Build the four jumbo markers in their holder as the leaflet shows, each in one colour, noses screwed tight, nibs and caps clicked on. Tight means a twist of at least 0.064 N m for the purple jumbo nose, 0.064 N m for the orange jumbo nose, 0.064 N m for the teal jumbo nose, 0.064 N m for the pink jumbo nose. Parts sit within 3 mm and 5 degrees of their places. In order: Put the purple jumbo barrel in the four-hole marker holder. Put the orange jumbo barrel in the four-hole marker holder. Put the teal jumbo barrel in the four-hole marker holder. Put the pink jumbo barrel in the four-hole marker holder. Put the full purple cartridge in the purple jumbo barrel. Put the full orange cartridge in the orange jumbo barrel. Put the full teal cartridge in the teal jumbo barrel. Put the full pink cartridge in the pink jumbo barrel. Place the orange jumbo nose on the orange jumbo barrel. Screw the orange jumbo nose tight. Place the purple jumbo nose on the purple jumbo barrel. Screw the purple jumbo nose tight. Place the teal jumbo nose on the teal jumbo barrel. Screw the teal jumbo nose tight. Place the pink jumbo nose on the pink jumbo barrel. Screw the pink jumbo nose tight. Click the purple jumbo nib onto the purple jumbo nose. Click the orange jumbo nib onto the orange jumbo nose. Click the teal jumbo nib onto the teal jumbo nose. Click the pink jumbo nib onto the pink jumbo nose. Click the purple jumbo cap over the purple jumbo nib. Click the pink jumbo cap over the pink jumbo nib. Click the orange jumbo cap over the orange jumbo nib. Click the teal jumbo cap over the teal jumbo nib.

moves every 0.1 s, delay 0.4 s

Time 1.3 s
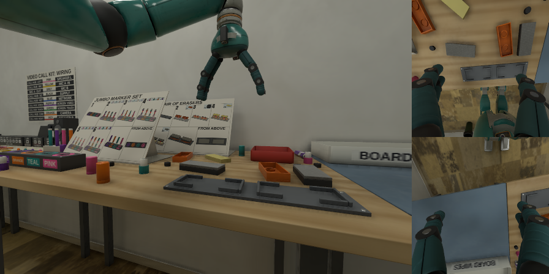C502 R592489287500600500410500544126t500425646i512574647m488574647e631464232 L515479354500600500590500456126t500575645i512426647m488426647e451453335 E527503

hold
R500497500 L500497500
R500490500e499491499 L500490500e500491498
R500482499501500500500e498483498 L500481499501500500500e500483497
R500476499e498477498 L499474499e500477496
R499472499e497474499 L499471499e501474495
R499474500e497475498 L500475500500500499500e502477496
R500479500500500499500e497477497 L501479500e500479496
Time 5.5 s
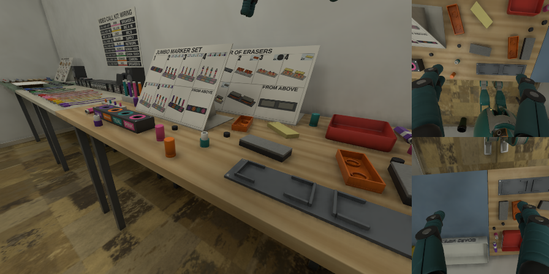C523 R599485264500600500421500561126t500425646i512574647m488574647e621457195 L538475346500600500579500439126t500575645i512426647m488426647e473447331 E538524

B538514577
B536514575
B534513570
B532511564
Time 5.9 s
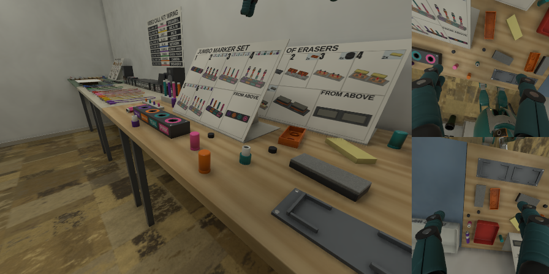C523 R599485264500600500421500561126t500425646i512574647m488574647e620457193 L538475346500600500579500439126t500575645i512426647m488426647e473447330 E538524

B528509557
B523508548
B518506538
B513504527
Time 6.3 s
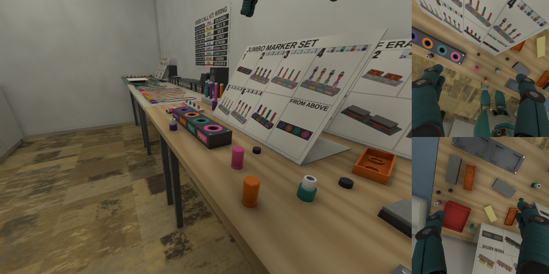C523 R599485264500600500421500561126t500425646i512574647m488574647e621457194 L538475346500600500579500439126t500575645i512426647m488426647e473447330 E538524

B508502515
hold
hold
hold
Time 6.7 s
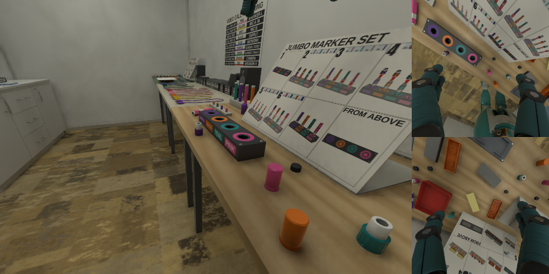C523 R599485264500600500421500561126t500425646i512574647m488574647e621457197 L538475346500600500579500439126t500575645i512426647m488426647e471447331 E538524

hold
hold
hold
hold
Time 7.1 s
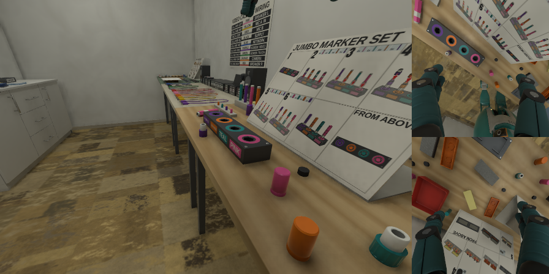C523 R599485264500600500421500561126t500425646i512574647m488574647e622457200 L538475346500600500579500439126t500575645i512426647m488426647e470447332 E538524

hold
R510505492500496500500t500505500i500495500m500495500e502495485
R522512485500492500500e503490469
R531517478500489500500t500504500i500496500m500496500e501486461
R536520475500486500500t500504500i500496500m500496500e500491459
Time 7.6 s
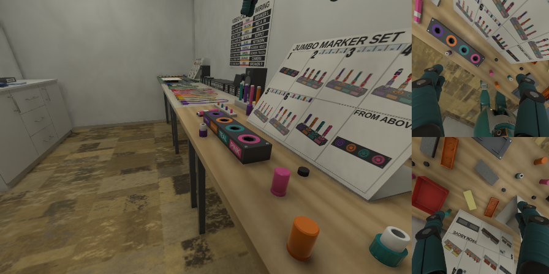C523 R599485264500600500421500561126t500425646i512574647m488574647e622457199 L538475346500600500579500439126t500575645i512426647m488426647e470447332 E538524

R539523472500485500500t500501500i500500499m500500499e499497459
R540526470500485500500t500506502i500495501m500495501e498503462
R541523469500485500500t500501500i500499500m500499500
R541523468500485500500t500506501i500494501m500494501
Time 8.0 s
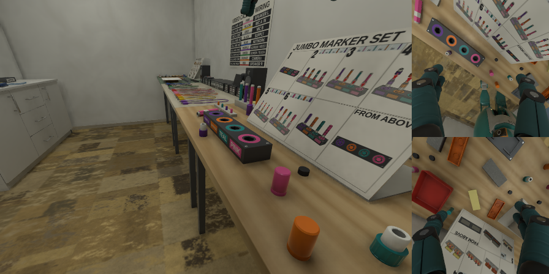C523 R608490258500600500415500552121t500430646i512569647m488569647e622453189 L538475346500600500579500439126t500575645i512426647m488426647e470447332 E538524

R540522469500485499500t500499498i500500499m500500499
R539520471500485499500t500505501i500496501m500496501
R539521473500485500500t500497499i500503499m500503499
R539522473500485500500
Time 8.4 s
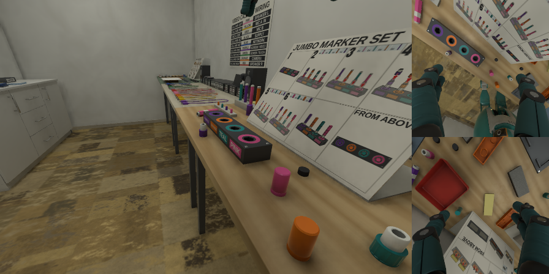C523 R625500246500600500405500532114t500434647i512565647m488565647e622453172 L538475346500600500579500439126t500575645i512426647m488426647e470447332 E538524

R539524473500485499500
R539525473500485499500
R540526473500485500500
R540526473500485500500
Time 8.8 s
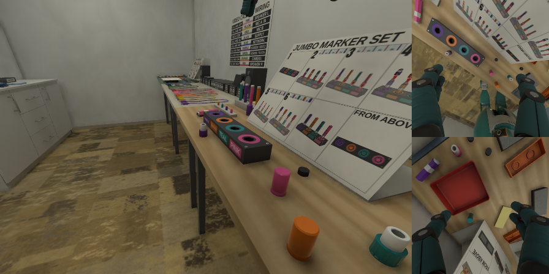C523 R643510233499600500400499510109t500437647i512563647m488563647e620454162 L538475346500600500579500439126t500575645i512426647m488426647e470447332 E538524

R539527473500485499500
R537527473500485499500
R534527475500485499500
R529526479500487499500
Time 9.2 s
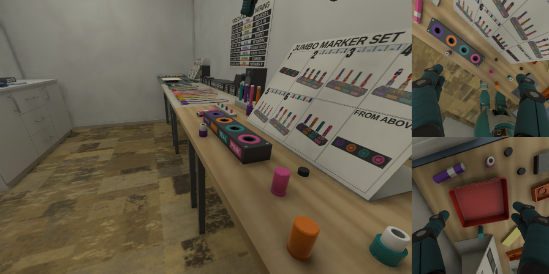C523 R661521221499600500401499487115t500433646i512565646m488565646e619456159 L538475346500600500579500439126t500575645i512426647m488426647e470447332 E538524

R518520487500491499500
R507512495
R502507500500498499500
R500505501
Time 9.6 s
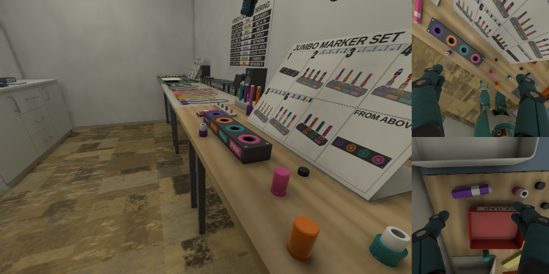C523 R677532209499600500406499465115t500433646i512565646m488565646e621463162 L538475346500600500579500439126t500575645i512426647m488426647e470447332 E538524

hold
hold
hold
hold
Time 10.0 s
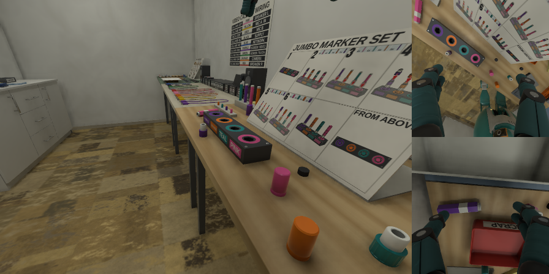C523 R682539206500600500410500457115t500433646i512565646m488565646e622467164 L538475346500600500579500439126t500575645i512426647m488426647e470447332 E538524

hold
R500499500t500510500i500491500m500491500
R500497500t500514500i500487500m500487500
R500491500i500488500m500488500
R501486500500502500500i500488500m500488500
